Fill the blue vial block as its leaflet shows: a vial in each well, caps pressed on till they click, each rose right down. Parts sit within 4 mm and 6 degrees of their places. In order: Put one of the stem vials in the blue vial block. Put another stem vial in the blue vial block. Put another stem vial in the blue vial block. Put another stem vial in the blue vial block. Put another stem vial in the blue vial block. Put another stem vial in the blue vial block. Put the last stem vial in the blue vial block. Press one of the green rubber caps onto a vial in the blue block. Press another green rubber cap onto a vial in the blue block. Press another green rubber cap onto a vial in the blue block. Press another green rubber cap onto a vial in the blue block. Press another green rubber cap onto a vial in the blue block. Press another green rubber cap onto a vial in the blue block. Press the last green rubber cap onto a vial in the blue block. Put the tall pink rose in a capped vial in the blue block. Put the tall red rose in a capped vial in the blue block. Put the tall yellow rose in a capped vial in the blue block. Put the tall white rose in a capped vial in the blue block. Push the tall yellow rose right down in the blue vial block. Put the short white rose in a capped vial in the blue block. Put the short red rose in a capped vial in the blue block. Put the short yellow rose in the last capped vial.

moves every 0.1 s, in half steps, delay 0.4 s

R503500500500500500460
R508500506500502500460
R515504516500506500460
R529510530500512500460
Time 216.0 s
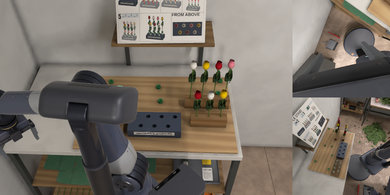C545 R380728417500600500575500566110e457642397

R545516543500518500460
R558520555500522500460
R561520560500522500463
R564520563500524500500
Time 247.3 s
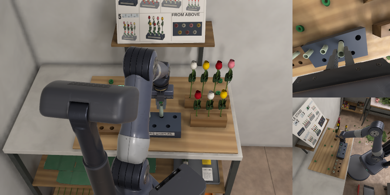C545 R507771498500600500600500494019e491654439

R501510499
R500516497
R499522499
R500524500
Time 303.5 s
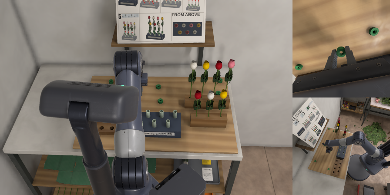C545 R478782531500600500600500494025e478675464

R494466442
R494478439
R494492436
R495504441
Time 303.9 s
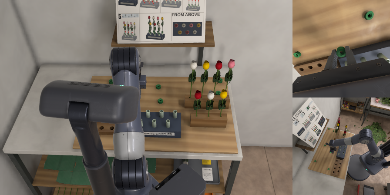C545 R477775519500600500600500494025e478664454

R497510448
R499514467
R499514487
R500510497
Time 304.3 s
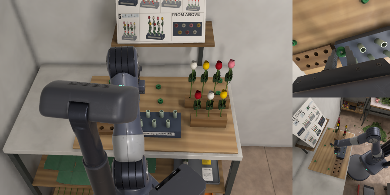C545 R476771506500600500600500494025e477656444

hold
R501500499
hold
hold
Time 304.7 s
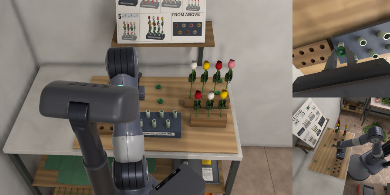C545 R475774500500600500600500494025e477654442

hold
R500502500
R500506500
R500510500
R499512499
R499512499
R500508497
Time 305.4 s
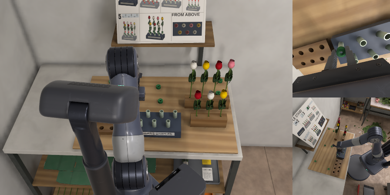C545 R476775500500600500600500494025e477655442

R501504499
hold
hold
hold
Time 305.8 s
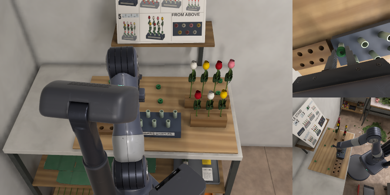C545 R475777500500600500600500494025e477656444

R499502499
R499504499
R501506499
R501508499
hold
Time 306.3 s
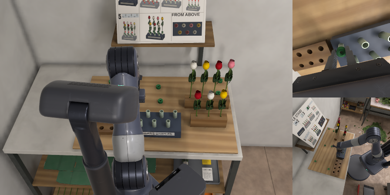C545 R475778500500600500600500494025e477656444

hold
R500508500
R500510500
R500512497
R500514497
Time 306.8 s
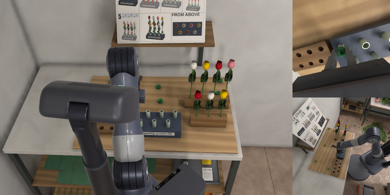C545 R475779500500600500600500494025e477656444

hold
R500514497
hold
hold
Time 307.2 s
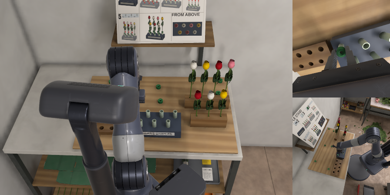C545 R475779500500600500600500494025e477656445

R500510497
R500508497
R500502497
R500496497
R500494497
R500492500
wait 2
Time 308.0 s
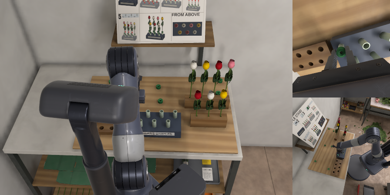C545 R475779500500600500600500494025e477656444

hold
R501496499
R500492497
R500488497
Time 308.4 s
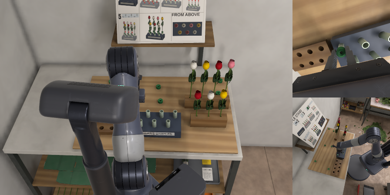C545 R475778500500600500600500494025e477656444

R500488497
hold
hold
R501500499
hold
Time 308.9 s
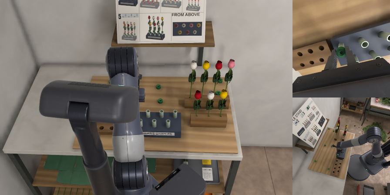C545 R475776500500600500600500494025e477655443

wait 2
R499502499
R499506499
R499512499
R501516499
R501512499
